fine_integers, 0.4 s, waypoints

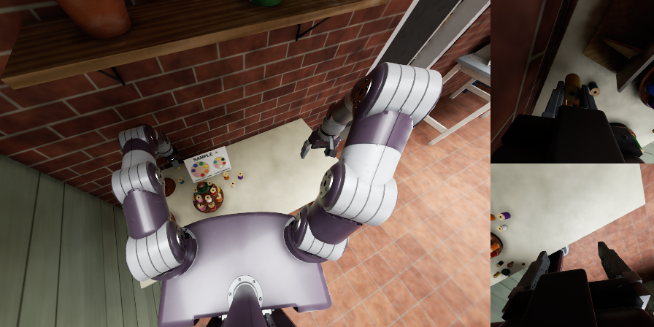R 385 -339 1132, 0 0 -100, 0 -100 0, 94. L 539 343 899, 0 0 -100, -80 -60 0, 31. Base. Camera 11 -6 1738, 50 -5 -86, -10 -100 0
38547,-33941,113190,31413,2,-33,9400,53875,34258,89852,-28021,14112,23,3140,0,0,0

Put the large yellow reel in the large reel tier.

38515,-33948,113195,31411,1,-26,9400,40474,32220,93593,-29813,9693,-69,2201,26,3,0
